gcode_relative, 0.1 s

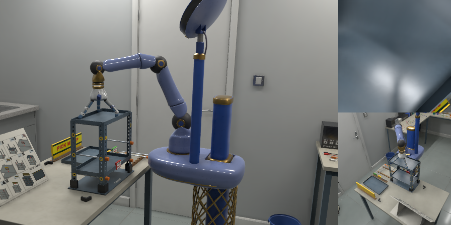R 421 269 339, -4 1 -100, 100 4 -4, 142, tips 0 -96 132, 95 55 130, -96 55 129. Base. Camera -498 1845 738, 32 -93 -20, -94 -33 3

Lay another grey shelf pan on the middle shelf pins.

G91 G1 X-0.3 Y-0.8 Z-4.2
M100 (thumb) 0.0 1.2 1.2
M100 (index) 0.5 -1.6 0.8
